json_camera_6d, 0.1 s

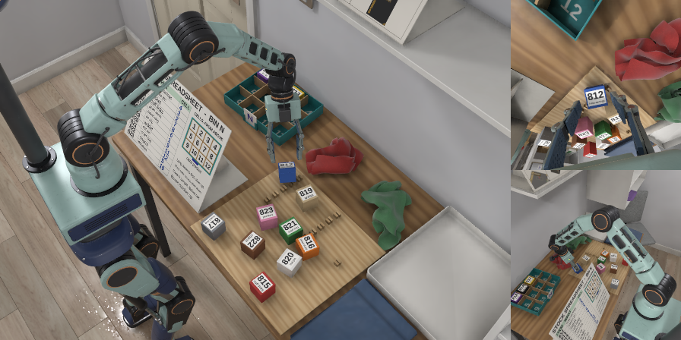R 91 -48 1719, 8 86 50, 99 -12 4, 66. Base. Camera 2251, -4 -60 -80
{"arm": {"position": [0.091, -0.048, 1.719], "rotation": [-0.097, -0.493, 0.865, 0.992, -0.120, 0.043], "gripper": 0.066}, "base": [0.000, 0.000, 0.000]}

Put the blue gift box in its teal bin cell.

{"arm": {"position": [0.091, -0.044, 1.721], "rotation": [-0.076, -0.495, 0.866, 0.994, -0.101, 0.029], "gripper": 0.066}, "base": [0.000, 0.000, 0.000]}
